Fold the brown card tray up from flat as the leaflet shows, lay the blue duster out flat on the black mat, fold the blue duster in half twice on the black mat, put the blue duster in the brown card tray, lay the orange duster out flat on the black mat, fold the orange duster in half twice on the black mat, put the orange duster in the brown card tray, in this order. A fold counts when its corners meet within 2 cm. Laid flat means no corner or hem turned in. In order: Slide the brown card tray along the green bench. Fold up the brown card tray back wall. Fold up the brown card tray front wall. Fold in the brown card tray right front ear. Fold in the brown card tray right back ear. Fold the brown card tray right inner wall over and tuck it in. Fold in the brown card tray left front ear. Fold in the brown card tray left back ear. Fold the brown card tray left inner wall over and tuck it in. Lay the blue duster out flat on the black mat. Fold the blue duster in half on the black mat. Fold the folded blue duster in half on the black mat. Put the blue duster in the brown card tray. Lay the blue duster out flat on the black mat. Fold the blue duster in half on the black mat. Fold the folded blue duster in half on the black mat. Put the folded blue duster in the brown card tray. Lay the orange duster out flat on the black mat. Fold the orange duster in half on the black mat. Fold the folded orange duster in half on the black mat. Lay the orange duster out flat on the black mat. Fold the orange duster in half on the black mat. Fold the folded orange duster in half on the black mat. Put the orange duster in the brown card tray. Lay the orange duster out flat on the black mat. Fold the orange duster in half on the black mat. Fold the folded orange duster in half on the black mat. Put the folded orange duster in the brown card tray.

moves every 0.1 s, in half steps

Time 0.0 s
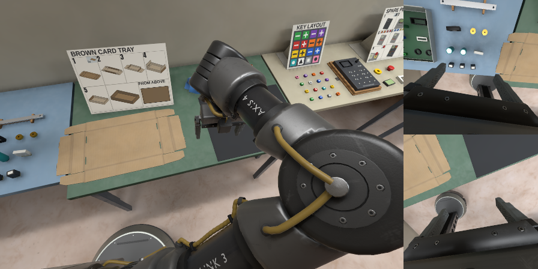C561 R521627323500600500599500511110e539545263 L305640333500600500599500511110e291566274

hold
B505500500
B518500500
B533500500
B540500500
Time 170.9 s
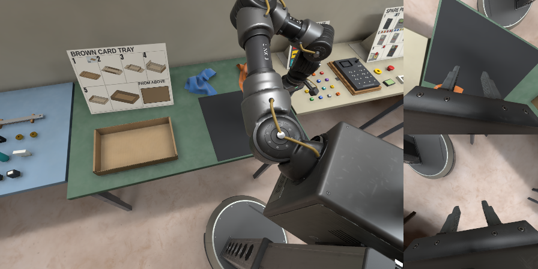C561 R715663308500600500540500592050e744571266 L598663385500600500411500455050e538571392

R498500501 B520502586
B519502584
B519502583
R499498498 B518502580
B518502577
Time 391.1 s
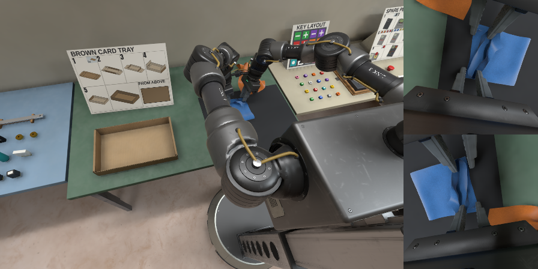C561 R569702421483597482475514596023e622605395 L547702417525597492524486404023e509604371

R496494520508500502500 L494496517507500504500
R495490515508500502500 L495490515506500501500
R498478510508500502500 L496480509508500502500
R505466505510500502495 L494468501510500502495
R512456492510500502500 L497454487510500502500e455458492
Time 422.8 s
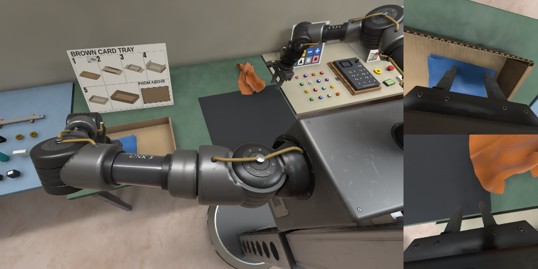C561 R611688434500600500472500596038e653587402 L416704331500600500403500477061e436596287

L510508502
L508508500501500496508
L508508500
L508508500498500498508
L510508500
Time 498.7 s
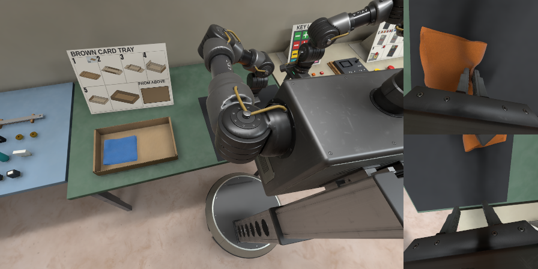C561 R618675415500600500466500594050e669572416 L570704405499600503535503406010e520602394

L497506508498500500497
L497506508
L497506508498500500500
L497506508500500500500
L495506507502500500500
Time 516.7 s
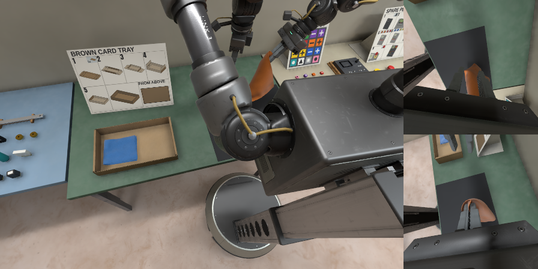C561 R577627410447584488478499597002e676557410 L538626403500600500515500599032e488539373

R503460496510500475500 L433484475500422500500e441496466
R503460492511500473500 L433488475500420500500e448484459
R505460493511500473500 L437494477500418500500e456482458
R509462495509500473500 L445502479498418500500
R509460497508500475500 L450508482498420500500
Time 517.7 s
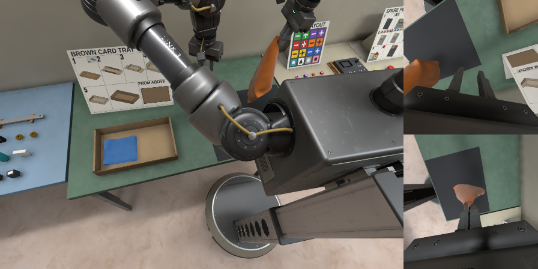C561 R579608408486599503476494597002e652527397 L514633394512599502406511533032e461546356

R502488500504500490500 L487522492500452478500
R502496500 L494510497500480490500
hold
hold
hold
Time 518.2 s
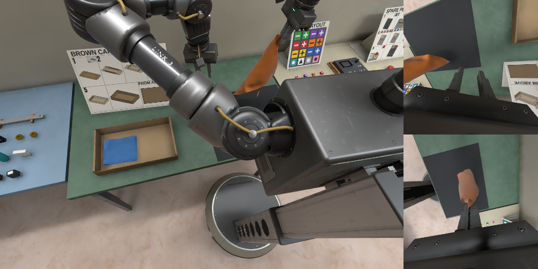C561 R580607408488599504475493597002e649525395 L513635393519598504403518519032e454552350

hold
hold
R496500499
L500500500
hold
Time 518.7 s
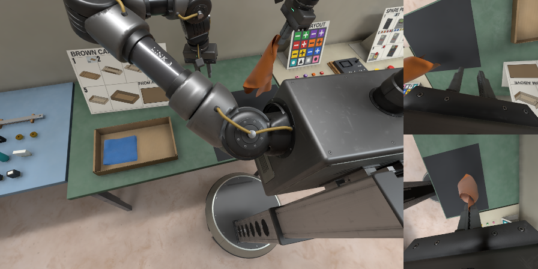C561 R579607408488599504475493597002e649525395 L512635393519598504403518519032e454552351

hold
hold
hold
hold
hold
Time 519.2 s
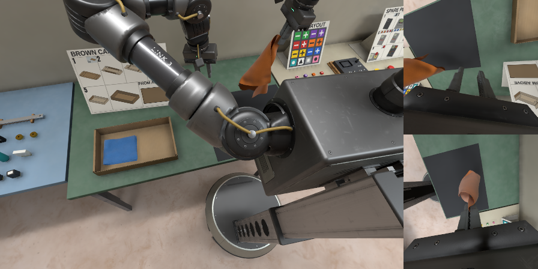C561 R579607408488599504475493597002e649525395 L512635393519598504403518519032e454552350

hold
hold
L497518495497470479500
L495534493493440458500
L495546491485426443500
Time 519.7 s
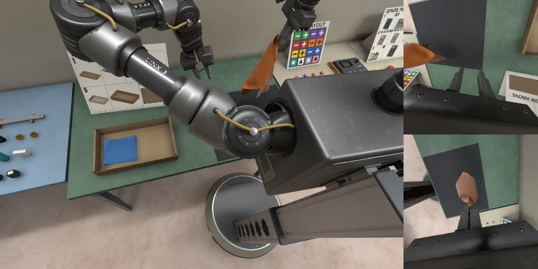C561 R580607408488599504475493597002e649525395 L512638392530595507405530500032e447559345

L503548494480428438500
L519550497475430433500
L534548502469432430500
L544546505462438427500
L550548506456444426500
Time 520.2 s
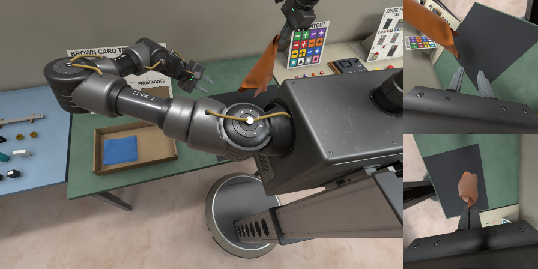C561 R579607408488599504475493597002e649525395 L519651392574564518458566438032e436583328

L552548505451452429500
L552544505447458430500e507572509
L554538507442464434500
L552532507437468439500
L546524506434474448500
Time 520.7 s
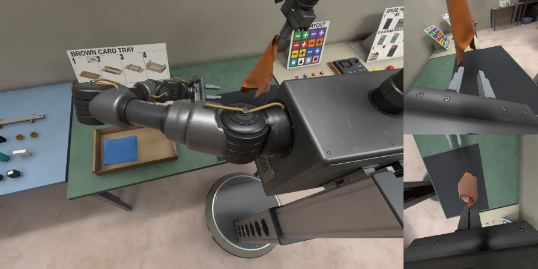C561 R579607408488599504475493597002e649525395 L531661394593528523513533407032e438601331

L534518502434480456500
L522512500443484468500
L512506498455490478500
L504500499475494490500
hold
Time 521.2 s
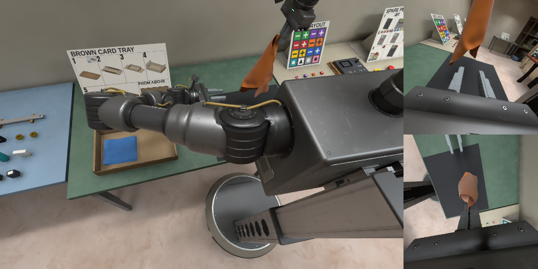C561 R579607408488599504475493597002e649525395 L535663394596517524526493404032e441610332

hold
hold
hold
hold
L502500502
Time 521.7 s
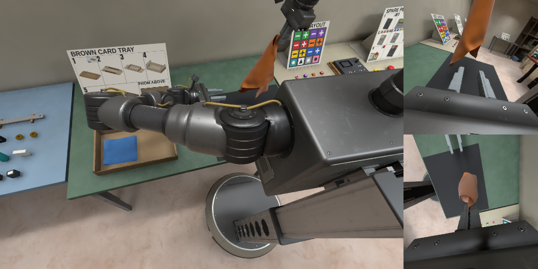C561 R579607408488599504475493597002e649525395 L535663394595517524526493404032e441610331

hold
hold
hold
hold
hold
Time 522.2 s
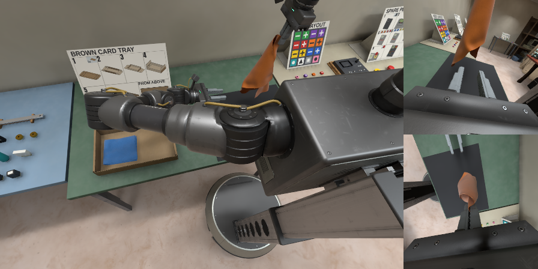C561 R579607408488599504475493597002e649525395 L536663394595517524526493404032e441610332

hold
hold
hold
hold
hold
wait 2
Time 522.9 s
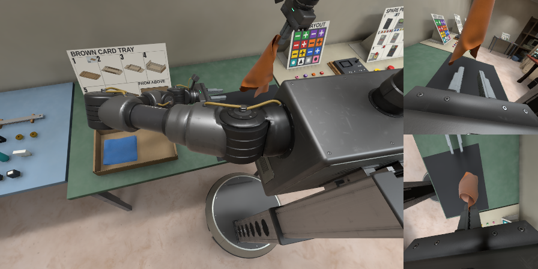C561 R579607408488599504475493597002e649525395 L536663394595517524526493404032e441610332

R499500504500508502500 L503496505500496502500
R496502510498516502500e497500504 L504490511497490504500
R495504517496528501500 L507484519497482506500
R494504523496534501500 L510482526497476506500
R494506525495538503500 L509482528497474506500
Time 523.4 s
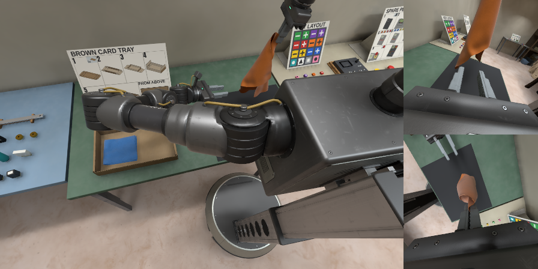C561 R578608411488599503495496600002e648526396 L537660398591521536538492408032e440609331

R492504525495540503500 L511480528495474507500
R494504525495540503500 L511478528497474508500
R494504525495540503500 L512476526497472508500
R492504525495540503500 L512478524497472508500
R492504525495540503500 L516480523495474507500
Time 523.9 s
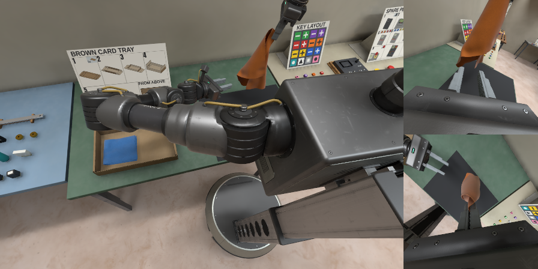C561 R576609418486599503529501596002e646530399 L540655405579528555559492419032e440609331

R492504525495540503500e491508507 L519480521497474506500
R494504525495540503500 L521480520497474506500
R494504525495538503500 L522480516497474508500
R494506525495538503500 L524480514495474507500e516506537
R494504525495540503500 L526478513495472507500
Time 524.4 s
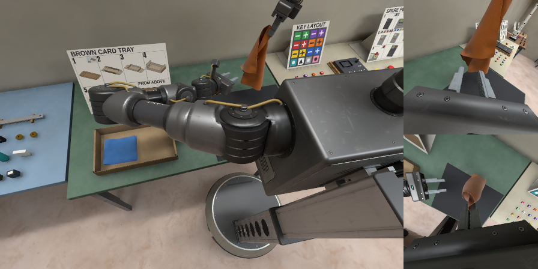C561 R574610424485599504559506581002e644533401 L545650409563534570575493435032e443610337

R494504525495540503500 L529478511497472508503
R494504525495540503500 L529478511497474508500
R492504525495538503500 L529480509497474508500
R492504525496540501500 L529478509497474508496
R492506523496540501500 L531478507497474508495
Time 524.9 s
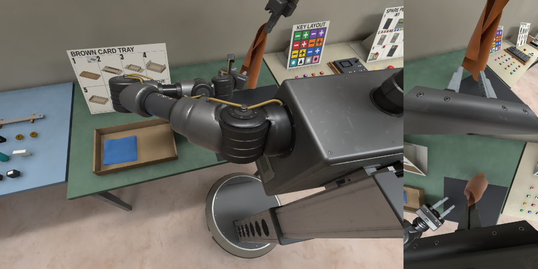C561 R572611430485599505582510556002e641537403 L552645411544540581588497453030e451615350

R494506523495540503500 L529478507497472506500
R494504523495538503500 L529480507495474505500
R496504522497532504500e489506502 L526484504495478505500e560496567
R495502515498524502500 L519484505497484506500
R499500508 L510496500497490504500
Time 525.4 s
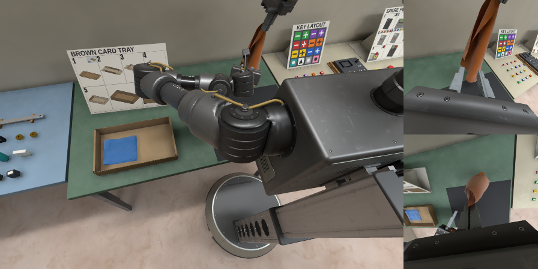C561 R571612435484599506594513533002e638540404 L558641413528544585595499469030e465616366

R498498502
L498500500
hold
R500500500500502500500
hold
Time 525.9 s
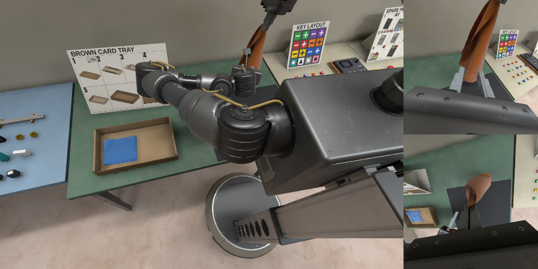C561 R571612435484599506594513530002e638540404 L559640413526544586596500471030e467616367

hold
hold
hold
hold
R504500501
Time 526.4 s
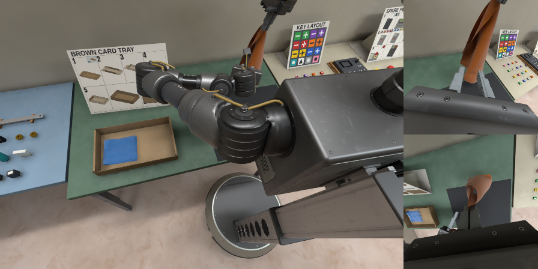C561 R571612435484599506594513530002e638540404 L559640413526544586596500471030e467616367

hold
hold
R500498498
hold
hold
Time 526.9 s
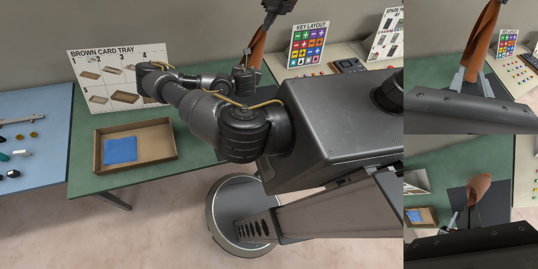C561 R571612435484599506594513530002e638540404 L559640413526544586596500471030e467616367

hold
hold
hold
hold
R500500500
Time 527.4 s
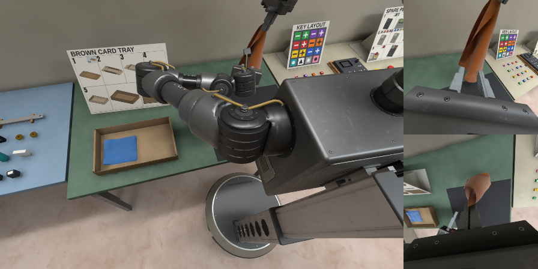C561 R571612435484599506594513530002e638540404 L559640413526544586596500471030e467616367

hold
hold
hold
hold
hold
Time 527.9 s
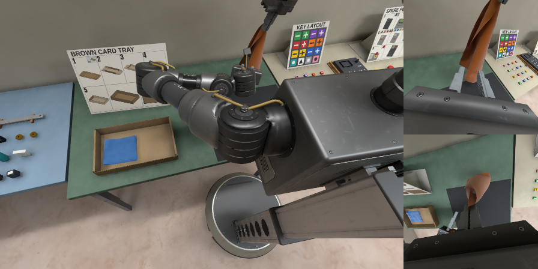C561 R571612435484599506594513530002e638540404 L559640413526544586596500471030e467616367

hold
hold
hold
hold
hold
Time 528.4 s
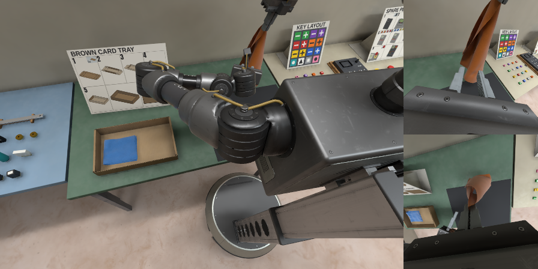C561 R571612435484599506594513530002e638540404 L559640413526544586596500471030e467616367

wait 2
L498504510502502500503
L496506522504504499497e490486496
L494510536505508497500e487452508
L492512545507510497495
L491514551507510497500
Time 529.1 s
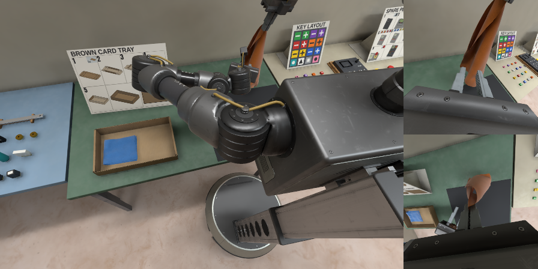C561 R571612435484599506594513530002e638540404 L558642419530541586594500467025e465610368

L491518551507510497500
L489516551506510499500e490472500
L492516547504510499496
L498516550504510499500
L502518551505508497500
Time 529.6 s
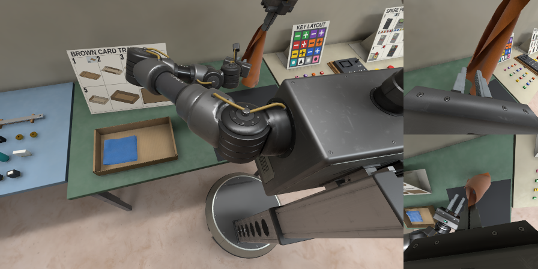C561 R571612435484599506594513530002e638540404 L556646432538536585591500459021e463604368

L510518550504506499500
L514516547
L518514539
L516512527500500500503
L508506513
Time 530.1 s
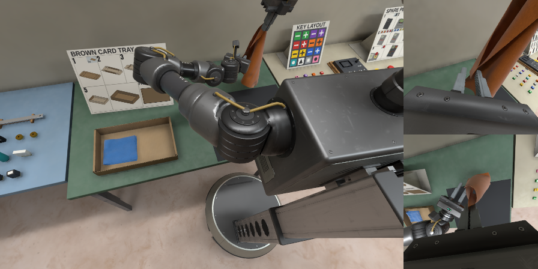C561 R571612435484599506594513530002e638540404 L559650442541534585590500457021e468606372

hold
L498498500500500500496
hold
hold
L502500500
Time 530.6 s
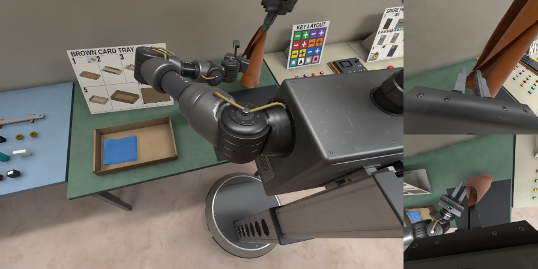C561 R571612435484599506594513530002e638540404 L559651443541534585590500457019e468606372

hold
hold
hold
hold
hold
